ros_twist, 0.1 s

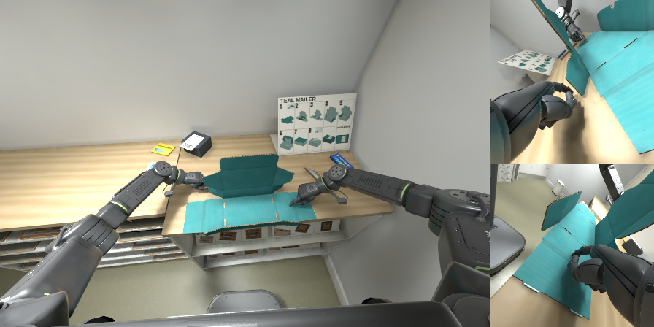R 466 -269 867, 0 3 -100, 3 100 3, 0, tips 28 65 79, 24 92 102, 4 33 54, -9 32 49, -18 31 46. L 558 169 871, 5 -21 -98, -22 95 -21, 0, tips 27 -66 80, 24 -92 102, 5 -34 54, -8 -31 49, -18 -32 45. Base. Head -3 48. Camera 130 -3 1511, 67 -4 -74, -5 -100 0

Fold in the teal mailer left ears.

right_twist: {linear: {x: 0.000, y: 0.000, z: 0.000}, angular: {x: 0.00, y: 0.00, z: 0.00}}
right_gripper: {position: 0.000}
right_thumb: {thumb_x: 0.000, thumb_y: 0.000, thumb_z: 0.000}
right_index: {index_x: 0.000, index_y: 0.000, index_z: 0.000}
right_middle: {middle_x: 0.000, middle_y: 0.000, middle_z: 0.000}
right_ring: {ring_x: 0.000, ring_y: 0.000, ring_z: 0.000}
right_little: {little_x: 0.000, little_y: 0.000, little_z: 0.000}
left_twist: {linear: {x: -0.031, y: 0.010, z: -0.010}, angular: {x: 0.04, y: 0.00, z: 0.00}}
left_gripper: {position: 0.000}
left_thumb: {thumb_x: 0.000, thumb_y: 0.000, thumb_z: 0.000}
left_index: {index_x: 0.000, index_y: 0.000, index_z: 0.000}
left_middle: {middle_x: 0.000, middle_y: 0.000, middle_z: 0.000}
left_ring: {ring_x: 0.000, ring_y: 0.000, ring_z: 0.000}
left_little: {little_x: 0.000, little_y: 0.000, little_z: 0.000}
cmd_vel: {linear: {x: 0.000, y: 0.000}, angular: {z: 0.00}}
head: {pan: 0.00, tilt: 0.00}
